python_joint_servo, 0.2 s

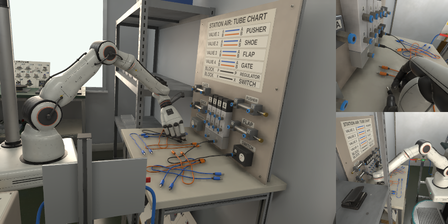R joints -17 41 83 -69 84 130, 726 21 869, 36 -12 -92, -32 -95 0, 6, tips 25 46 153, 25 87 155, 9 62 103, -14 57 92, -30 56 83. Torso joints 469. Base. Camera 74 -988 1311, 46 85 -24, 88 -46 8
arm.servo_j([-0.300, 0.716, 1.447, -1.205, 1.470, 2.272])
arm.gripper.move(0.006)
arm.move_thumb(0.025, 0.046, 0.153)
arm.move_index(0.025, 0.087, 0.155)
arm.move_middle(0.009, 0.062, 0.103)
arm.move_ring(-0.014, 0.057, 0.092)
arm.move_little(-0.030, 0.056, 0.083)
torso.move(0.469)
base.move(0.000, 0.000, 0.000)

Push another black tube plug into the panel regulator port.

arm.servo_j([-0.298, 0.724, 1.444, -1.203, 1.470, 2.281])
arm.gripper.move(0.008)
arm.move_thumb(0.025, 0.044, 0.155)
arm.move_index(0.025, 0.089, 0.157)
arm.move_middle(0.009, 0.062, 0.105)
arm.move_ring(-0.014, 0.057, 0.094)
arm.move_little(-0.030, 0.055, 0.085)
